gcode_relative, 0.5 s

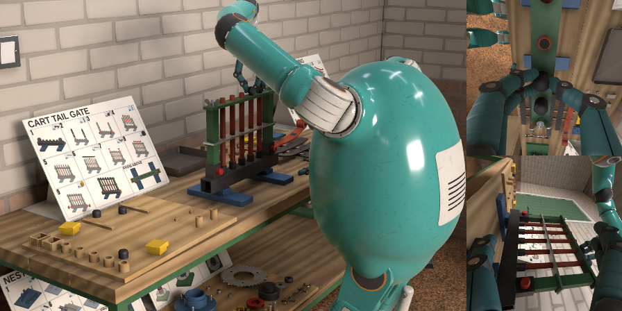R 287 -174 963, 23 95 21, -23 -16 96, 126, tips 0 -75 146, 12 74 147, -12 74 147. L 442 -77 1156, -5 -2 -100, 100 3 -5, 11, tips 0 13 145, 12 -15 146, -12 -16 146. Base. Camera -721 1568 1523, 58 -77 -28, -80 -60 -1

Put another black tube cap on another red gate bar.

T2 G91 G1 X-0.9 Y0.9 Z-3.7 A0.0 B0.0 C0.0 S0.0
